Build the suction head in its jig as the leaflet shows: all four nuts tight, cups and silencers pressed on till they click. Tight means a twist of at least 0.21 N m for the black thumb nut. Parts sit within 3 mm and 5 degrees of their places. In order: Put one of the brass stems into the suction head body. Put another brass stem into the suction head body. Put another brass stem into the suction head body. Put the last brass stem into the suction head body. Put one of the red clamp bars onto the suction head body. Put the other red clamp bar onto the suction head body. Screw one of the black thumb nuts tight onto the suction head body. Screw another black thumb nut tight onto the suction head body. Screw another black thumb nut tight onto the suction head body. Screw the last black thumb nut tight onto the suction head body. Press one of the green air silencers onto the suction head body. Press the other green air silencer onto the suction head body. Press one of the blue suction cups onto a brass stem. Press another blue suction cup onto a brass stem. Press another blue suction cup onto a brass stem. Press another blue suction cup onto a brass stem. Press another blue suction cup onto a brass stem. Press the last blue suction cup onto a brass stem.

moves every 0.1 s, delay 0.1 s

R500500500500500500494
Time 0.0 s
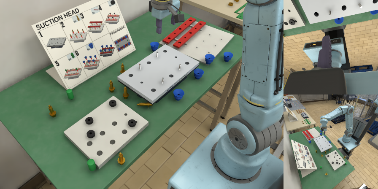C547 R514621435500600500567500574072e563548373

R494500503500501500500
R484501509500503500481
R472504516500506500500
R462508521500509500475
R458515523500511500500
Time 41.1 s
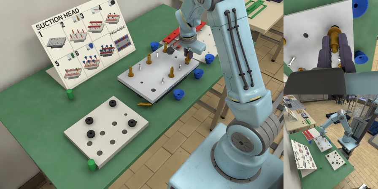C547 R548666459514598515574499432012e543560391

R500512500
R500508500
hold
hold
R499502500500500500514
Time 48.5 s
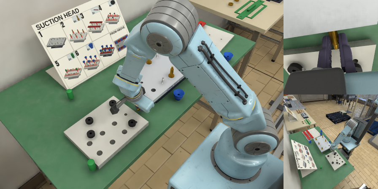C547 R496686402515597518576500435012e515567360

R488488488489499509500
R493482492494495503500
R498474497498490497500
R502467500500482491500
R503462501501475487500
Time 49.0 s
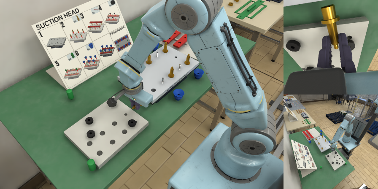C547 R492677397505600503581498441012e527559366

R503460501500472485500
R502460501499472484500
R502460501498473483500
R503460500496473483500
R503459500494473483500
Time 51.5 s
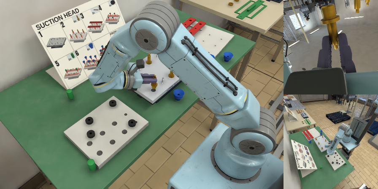C547 R512659413591528529470500595012e506578374

hold
R499505501499500502500
R499510501498500503500
R499511501498500502500
R500510500
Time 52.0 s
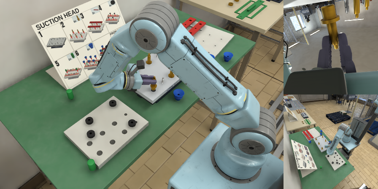C547 R512662414591531528470501595012e506579375

R501511500
R500512500
R500507500
R500502500
hold
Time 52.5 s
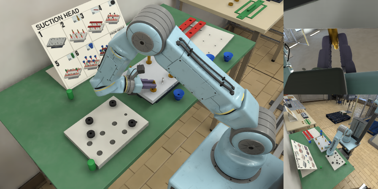C547 R512667414591531528470501595012e504582377

hold
R500502500499500501514
R500502500499500501510
hold
hold
R496498498500500500504
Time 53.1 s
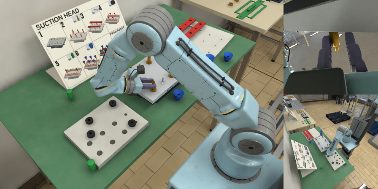C547 R512667414591532528470502595023e504582377

R490496495
R490490494500500504500
R496481498499500512497
R504478501498500518494
R509482504498501519500
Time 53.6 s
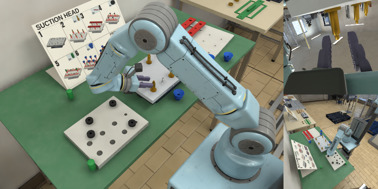C547 R508664412589536528470501595027e508577375

R514490505498501519497
R519496507498501519500
R524502508498501520500
R527507510498501520500
R528509510498501519495
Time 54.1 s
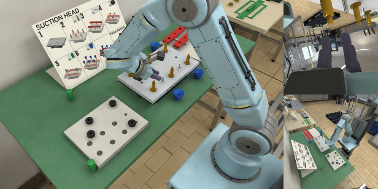C547 R517658415568569524473493596017e529561376

R529509510498502519500
R529509510498502519500
R529509511497501519497
R528508510497501519496
R528508510497502519500
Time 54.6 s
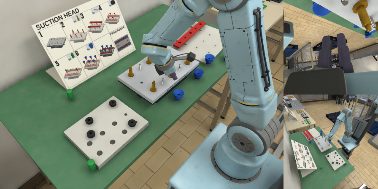C547 R533663421540590519479489597009e549552377

R528508510497502519500
R528509510496502519500
R526508509496502518493e527498507
R523507508497501516500e524499508
R519507507498501514500e524501511
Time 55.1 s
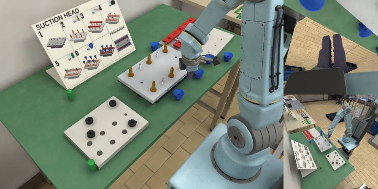C547 R547667426510599512486490598005e565549380

R519507507497501514500e527503514
R518509507497501514500e529505516
R517509506497501513500e531507517
R517509506497501513500
R517510506497501513500
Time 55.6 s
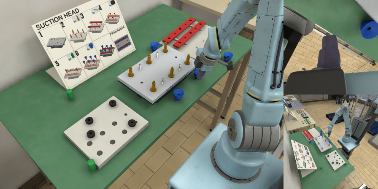C547 R558672430482598506491492599000e580551387

R516511506497502512500
R517512506496502514500
R521514508496502516500
R520517507497501515500
R513519505497501511500
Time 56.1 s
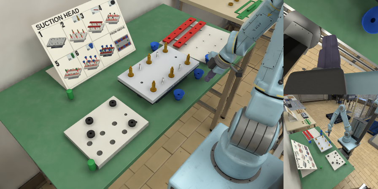C547 R568679434457590500496498600000e605560397

R507515502498501506500
hold
R501501500
hold
hold
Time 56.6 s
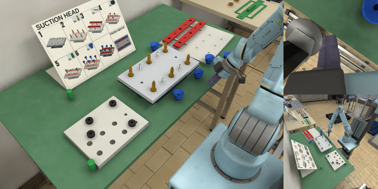C547 R572684435448585498497500600000e617568402

R500493500
R500482500499501500514
R500469500496506498508
R500458499492514496512
R497452499488521494500
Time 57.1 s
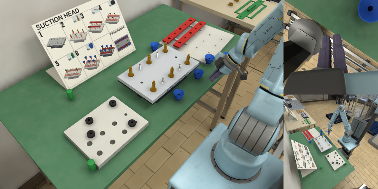C547 R572677435449586498501502600006e611562397

R492452499487524493512
R481462500488524493500
R467476499488524493500
R458489500489524493505
R453496500490523494500
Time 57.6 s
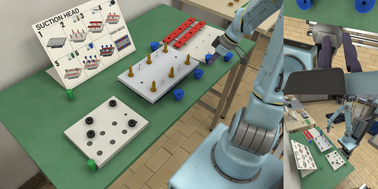C547 R566656435458591499540519590018e589549379

R452500498491522494505
R453501499492522494500
R452501499493522494506
R453500499494522494500
R453500499494522495505
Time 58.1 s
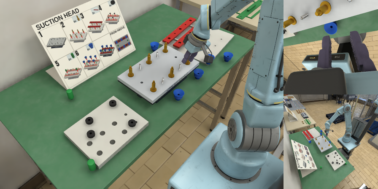C547 R538655434470595499578525557034e576549380

R452500499494523495500
R452500499494524494505
R450500499495524494500
R448500498495525494505
R449501499496525494500
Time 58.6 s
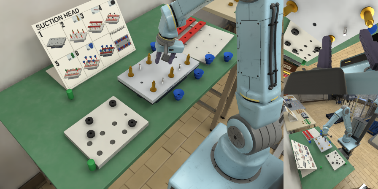C547 R511655433481598499597519516044e560552384

R449500499497525494500
R448500499497525494500
R449500499497525494500
R448501499498525494500
R450500498499524494500
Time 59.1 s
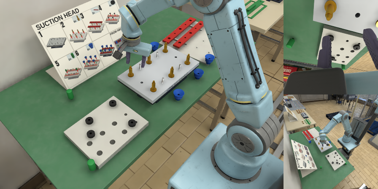C547 R483655432492600499595507469049e538560385

R459500498500520495500
R471500500500515497500
R484500500500508499500
R494500500500503500500
hold
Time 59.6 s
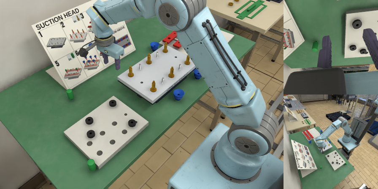C547 R464655432500600499580499440049e521570384

hold
hold
R500500500 B500497500
B500492500
B500484500
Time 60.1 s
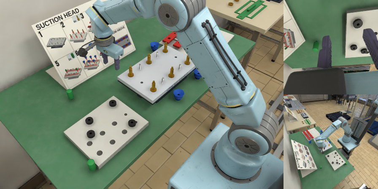C547 R464655432500600499580500440049e522570385

B500476500
B500470500
B500464500
B500457501
B500452501
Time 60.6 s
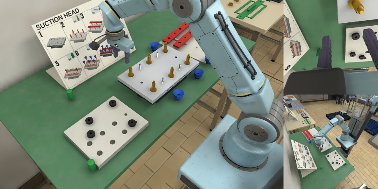C547 R473655442500600500580500440049e531570395

B500447500
B500442500
B500438500
B500435501
B500433501
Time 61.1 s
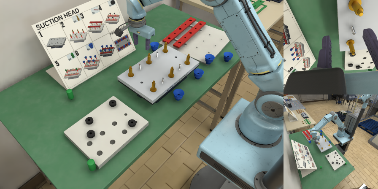C547 R495655466500600499580500440049e551570416

B500432501
B500432500
B500430500
B500431500
B500433501
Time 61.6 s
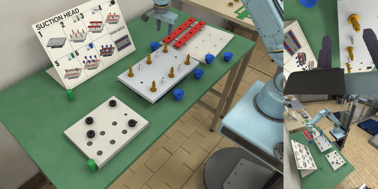C547 R521655494500600499580500440049e576570444

B499435501
B499439500
B500441500
B500445500
B500451501
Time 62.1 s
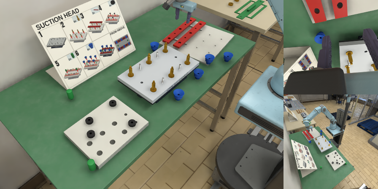C547 R544655519500600499580500440049e600570470

B500456501
B500461500
B500468500
B500475500
B500481500
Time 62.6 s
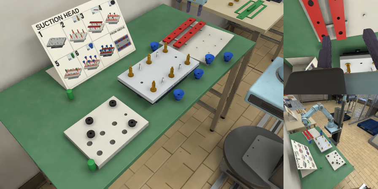C547 R558655535500600499580500440049e615570487

B500488500
hold
hold
hold
hold
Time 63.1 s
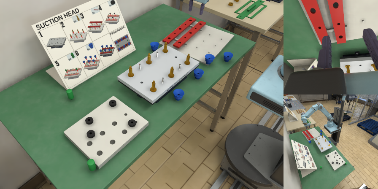C547 R561655537500600499580500441049e619570491

hold
R500510500
R499522501
R498534503
R498542503
R499545503
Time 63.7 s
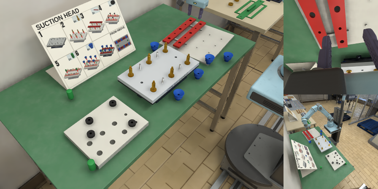C547 R561663538500600499580499440049e616573493

R499543502
R499534502
R499523501
R500511500
R500503500
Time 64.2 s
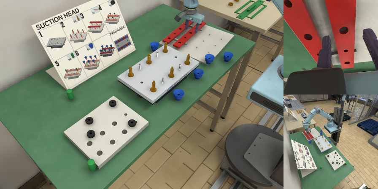C547 R560682539500600499580499440049e610582498

hold
hold
R501504499500501500503
R502509499
R502511499500500500496
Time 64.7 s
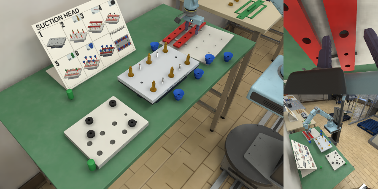C547 R560686539500600499580500440053e609583498

R502509499
R501505499
hold
hold
R500500500500500500460
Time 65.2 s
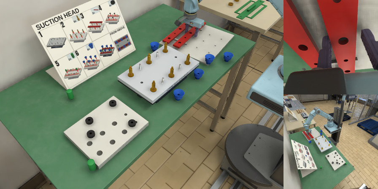C547 R561689539500600499580500440047e608584498

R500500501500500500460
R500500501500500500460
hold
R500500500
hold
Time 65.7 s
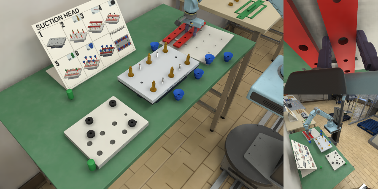C547 R561689539500600499580500440038e608584499

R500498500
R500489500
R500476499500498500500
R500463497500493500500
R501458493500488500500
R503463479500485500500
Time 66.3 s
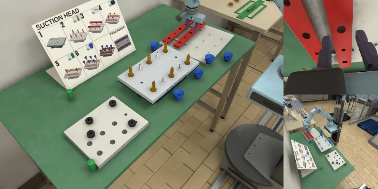C547 R561679538500600499583500444038e612579496

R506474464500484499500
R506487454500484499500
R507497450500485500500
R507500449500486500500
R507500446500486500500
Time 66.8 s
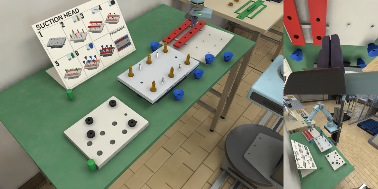C547 R564668519500600500595500470000e620567485

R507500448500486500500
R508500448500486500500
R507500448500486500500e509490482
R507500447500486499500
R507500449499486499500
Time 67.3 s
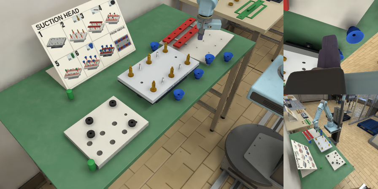C547 R568667490500600500600500496000e625559473

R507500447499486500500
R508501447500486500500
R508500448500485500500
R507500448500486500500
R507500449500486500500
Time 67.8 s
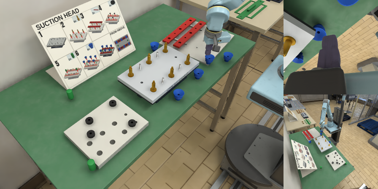C547 R572667461500600500597500524000e628556462

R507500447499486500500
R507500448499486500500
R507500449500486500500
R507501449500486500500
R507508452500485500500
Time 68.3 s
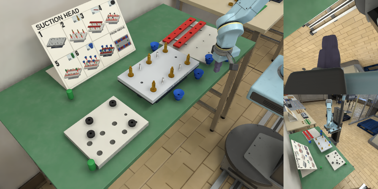C547 R576668433500600500588500548000e629555450

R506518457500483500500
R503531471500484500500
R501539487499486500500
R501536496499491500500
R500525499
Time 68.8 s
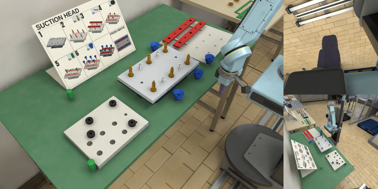C547 R579680415501600500570500571000e619562441

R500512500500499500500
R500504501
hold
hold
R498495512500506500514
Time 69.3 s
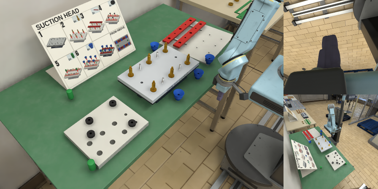C547 R579687414501600499567500574000e615566439

R497491525500512500511
R495489538500515500500
R494489545500517500512
R493490550500518500500
R493491552500518500510
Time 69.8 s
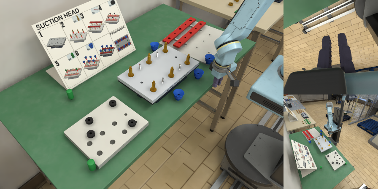C547 R577682432500600499584500555016e618562447

R492493553500517500500
R492494554500516500506
R493495553500515499500
R492495554501516500506e502502527
R492496554501517500500
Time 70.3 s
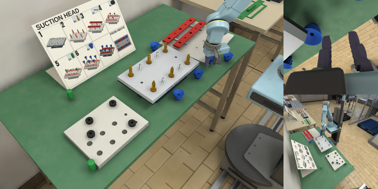C547 R572678461501600499596500527030e620561461

R492497554500518500506
R493497553500518500500
R493498553500517500507
R493499554500518500500
R493500553500518500504
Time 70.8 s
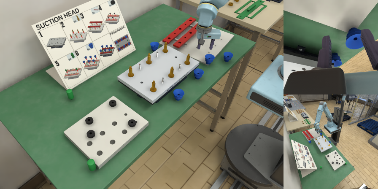C547 R568677488500600499600500497046e620563475

R492501553500518500500
R492503553500518500500
R492505553501518500500
R492506553501518500500
R493507553500517500500
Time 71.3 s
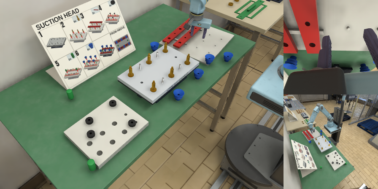C547 R563678520500600499592499460050e616571487

R494509550500516500500
R495512536500512500500
R497514521501507500500
R498509509501504501500
hold
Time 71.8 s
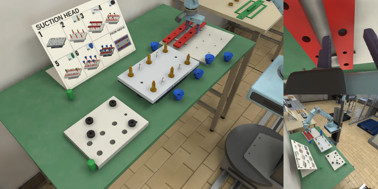C547 R561684539501600499580499440050e610582498

hold
R500500499500499500500
hold
R501501500500500500503
R501505499500500500503
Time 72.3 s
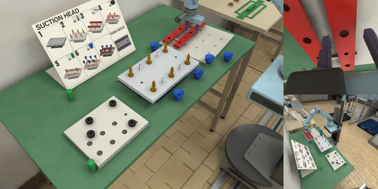C547 R561685539500600500580500440050e610582499

R501509499500499499495
R501510498
R501508499500499500500
R501505499
hold
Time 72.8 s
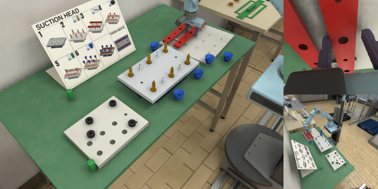C547 R561689539501600500581499441047e609584499

hold
R500500500500500500460
R500500500500500500460
R500500500500500500460
R500500500500500500462
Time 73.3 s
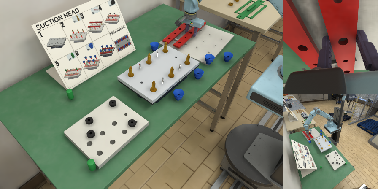C547 R561689539501600499581499441039e609584499

hold
hold
R499499500
R499492500
R500483500
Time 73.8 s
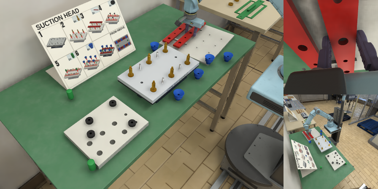C547 R561689539501600499581499441038e609584499

R501476500
R501475500
R500484500
hold
hold
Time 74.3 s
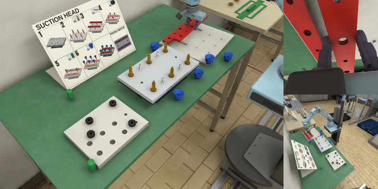C547 R561679539501600500581499441038e612579497

hold
R501487496500495500500
R502476490500490500500e512484495
R504475473500486500500e515478487
R506483457499484500500
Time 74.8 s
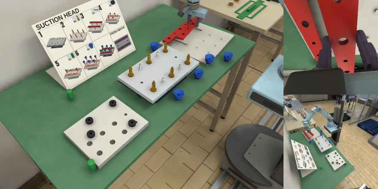C547 R561674537500600500585499447038e614576495

R507491447500484500500
R508496445500484500500
R507499445500484499500
R507500445499484499500
R508499444499485500500
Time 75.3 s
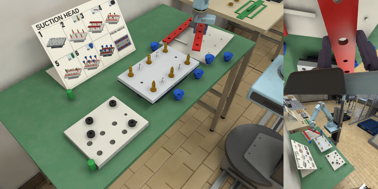C547 R566670507501600500598499478038e621565482

R508499444500485500500
R508499444500484500500
R508500444500484500500
R508499445499484499500
R507499445500485499500
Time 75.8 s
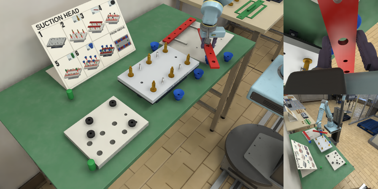C547 R570670479500600500600500505038e625559469

R507499445500485500500
R508499445500484500500
R508499445499484500500
R507500445499484500500
R507499445500484500500
